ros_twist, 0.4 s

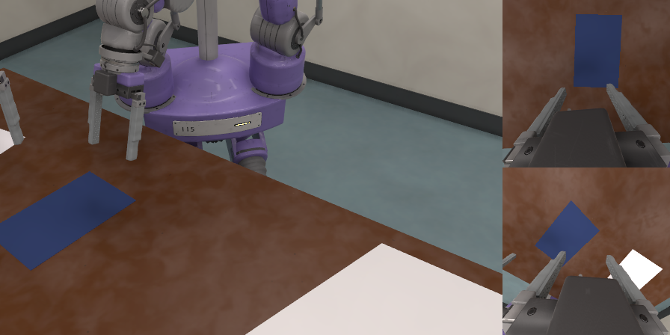R 411 -410 178, 0 0 -100, -18 -98 0, 80. L 368 -229 107, 23 -23 -95, -68 -73 1, 80. Camera 1171 -126 644, -78 14 -61, 18 98 -1

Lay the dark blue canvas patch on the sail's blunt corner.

right_twist: {linear: {x: -0.015, y: -0.031, z: 0.000}, angular: {x: 0.00, y: 0.00, z: -0.05}}
right_gripper: {position: 0.080}
left_twist: {linear: {x: -0.026, y: -0.064, z: -0.103}, angular: {x: -0.06, y: -0.09, z: -0.25}}
left_gripper: {position: 0.080}
